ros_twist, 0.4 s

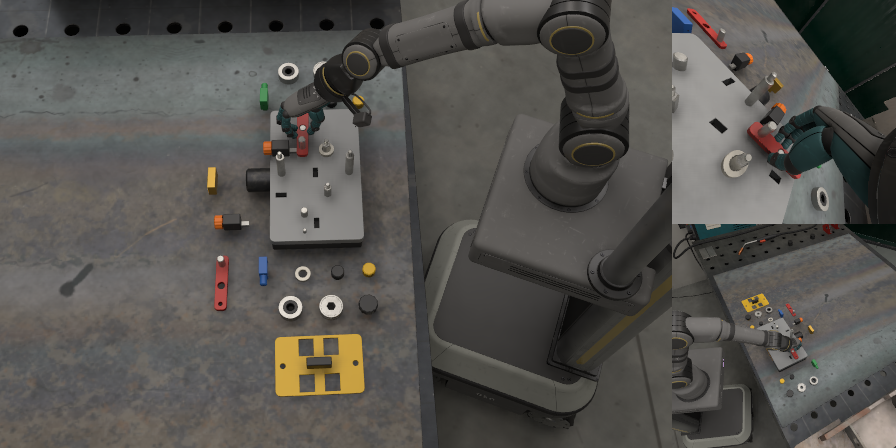R 515 113 71, -1 0 -100, 92 39 -1, 15, tips 13 26 104, 20 54 105, 5 53 105. Base. Camera 216 764 1215, 14 -40 -91, -93 -36 1

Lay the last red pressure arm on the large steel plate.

twist: {linear: {x: 0.103, y: -0.027, z: 0.049}, angular: {x: 0.00, y: 0.00, z: 0.00}}
gripper: {position: 0.000}
thumb: {thumb_x: 0.000, thumb_y: 0.000, thumb_z: 0.000}
index: {index_x: 0.000, index_y: 0.000, index_z: 0.000}
middle: {middle_x: 0.000, middle_y: 0.000, middle_z: 0.000}
cmd_vel: {linear: {x: 0.000, y: 0.000}, angular: {z: 0.000}}
